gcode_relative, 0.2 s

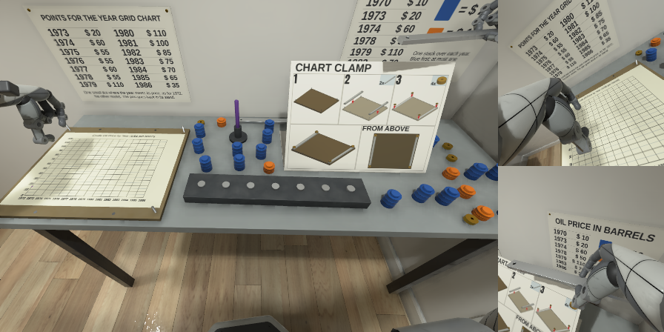R 610 -589 1115, 14 51 -85, 99 -3 14, 6, tips 17 36 122, 19 68 124, 7 48 68, -11 47 60. L 601 401 943, 0 0 -100, -100 0 0, 24, tips 15 -21 123, 17 -76 124, 7 -47 80, -10 -44 71. Base. Camera 133 -10 1275, 67 -8 -74, -12 -99 0

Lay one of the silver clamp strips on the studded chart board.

T1 G91 G1 X-35.6 Y23.4 Z2.2 A0.4 B0.9 C2.2 S0.0
T2 G91 G1 X0.0 Y0.0 Z0.0 A0.0 B0.0 C0.0 S21.0
T2 M100 (thumb) 1.0 -3.0 -0.6
